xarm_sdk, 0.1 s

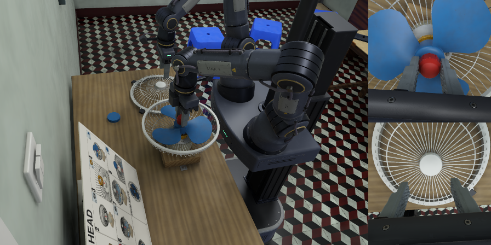R 357 -233 932, 1 0 -100, 1 -100 0, 59. L 375 94 969, -1 1 -100, -21 98 1, 29. Base. Camera 623 794 1678, -25 -67 -70, -96 27 9
right.set_servo_cartesian([357.4, -233.1, 931.6, -179.7, -0.3, 0.4])
right.set_gripper_position(459)
left.set_servo_cartesian([375.1, 94.2, 968.8, 179.3, -0.2, -167.9])
left.set_gripper_position(225)
base.move(0.0, 0.0, 0.0)

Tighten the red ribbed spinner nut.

right.set_servo_cartesian([357.3, -233.0, 931.7, -179.7, -0.3, 0.4])
left.set_servo_cartesian([374.5, 94.3, 969.4, 179.3, -0.3, -188.7])
left.set_gripper_position(195)
